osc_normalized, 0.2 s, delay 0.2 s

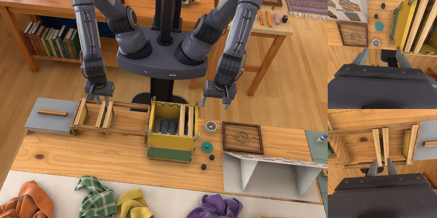R 397 -238 183, -1 0 -100, 0 -100 0, 27. L 423 238 282, 0 0 -100, 0 -100 0, 82. Camera 1058 42 1122, -57 -1 -82, -9 99 6

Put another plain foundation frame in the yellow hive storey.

[-0.003, 0.009, -0.121, 0.000, 0.000, 0.001, 0.51, -0.036, 0.260, -0.110, 0.000, 0.000, 0.001, -0.49]
